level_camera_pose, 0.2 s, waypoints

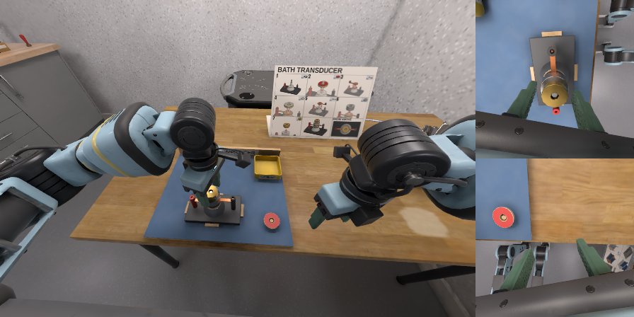R 209 356 149, 0 100 0, 98 0 20, 67. L -71 363 225, 1 100 -1, -34 -1 -94, 55. Base. Camera 477, 0 72 69, 100 0 0
R552589287500600500598500520067 L482591306501600499466499406055 B500500500

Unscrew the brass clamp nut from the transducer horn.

L482591306501600499460499408055
